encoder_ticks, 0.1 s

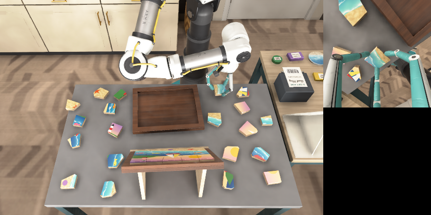R joints 33 44 -56 125 -128 102 78, 313 -115 860, 0 0 -100, -97 23 0, 48, tips 0 -30 199, 26 15 199, -27 15 199. Torso joints 450. Base. Camera 767 -687 1734, -48 29 -83, 53 85 -2
2424,2544,1413,3469,591,3206,2934,48,0,-30,199,26,15,199,-27,15,199,450,0,0,2048

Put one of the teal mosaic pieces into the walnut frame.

2397,2614,1463,3509,628,3199,3003,33,0,-21,197,14,9,196,-15,8,196,450,0,0,2048
